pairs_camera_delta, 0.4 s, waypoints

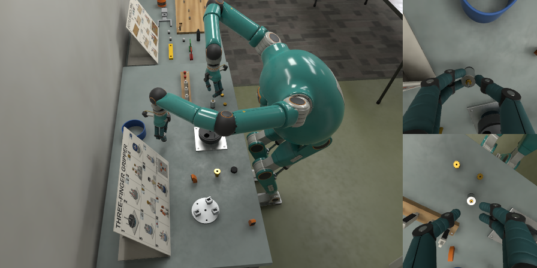R 57 -216 1542, 1 64 77, 61 61 -51, 34, tips 0 -26 145, 12 25 147, -12 24 147. L -175 0 1400, -1 64 77, 26 -74 62, 15, tips 0 16 145, 12 -16 146, -12 -16 147. Base. Camera 1153, 0 -64 -77

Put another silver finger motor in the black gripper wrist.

R: position x=+1 y=+0 z=-1 thumb thumb_x=+0 thumb_y=+0 thumb_z=+0 index index_x=+0 index_y=+0 index_z=+0 middle middle_x=+0 middle_y=+0 middle_z=+0 | L: position x=+136 y=-58 z=+3 rotation rx=-1.5 ry=+8.8 rz=+9.1 grip=-15 thumb thumb_x=+0 thumb_y=-17 thumb_z=-7 index index_x=+0 index_y=+13 index_z=-5 middle middle_x=+0 middle_y=+14 middle_z=-5 | base forward=+0 left=+0 turn_left=+0.0
